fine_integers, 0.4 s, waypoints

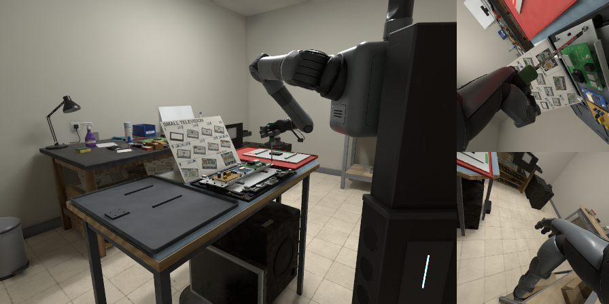R 470 -514 184, 0 0 -100, 98 21 0, 96, tips 17 -26 116, 31 121 114, 6 122 115, -20 122 111. L 507 317 185, -51 84 -17, -85 -48 20, 0, tips 23 -36 94, 25 -44 67, 6 -39 65, -13 -38 60. Base. Camera -684 453 370, 98 2 -22, 1 -100 -1
46950,-51436,18376,19742,24432,37,9600,1650,-2642,11587,3075,12084,11382,560,12229,11503,-1955,12189,11127,50671,31672,18497,-16966,11916,16054,0,2270,-3554,9373,2481,-4376,6717,560,-3898,6525,-1305,-3798,5963,0,0,0

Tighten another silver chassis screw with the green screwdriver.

46941,-51440,18294,19745,24440,31,9600,1633,-2977,11407,3029,12052,11436,560,12227,11508,-1995,12169,11135,49593,30978,18419,-18576,10611,17010,0,2267,-3610,9368,2478,-4513,6387,560,-4038,5917,-1298,-3930,5795,0,3,-2
